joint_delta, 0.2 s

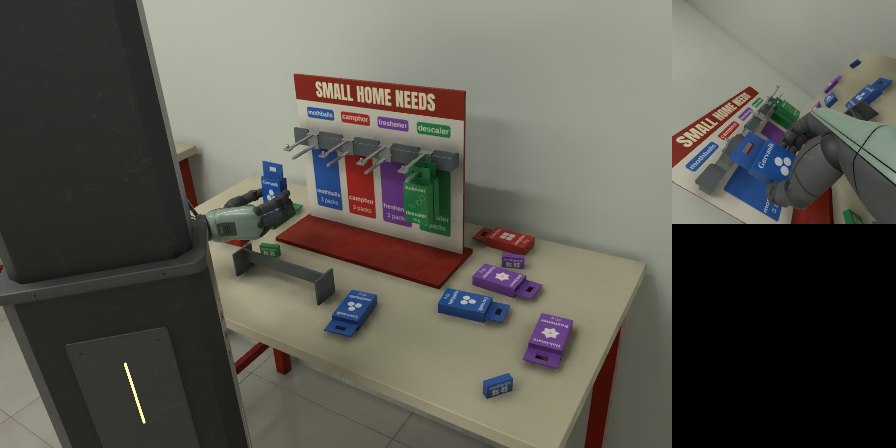R joints -1 -1 56 86 87 37, 432 -244 923, 69 -73 3, -73 -69 -1, 52, tips 19 19 149, 31 90 150, 8 90 150, -13 52 68. Torso joints 819. Base. Camera -857 -204 1522, 87 -12 -47, -18 -98 -9

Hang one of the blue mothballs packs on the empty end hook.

R551517460440471555485t501516498i500491499m500492499r500499500 B500500500
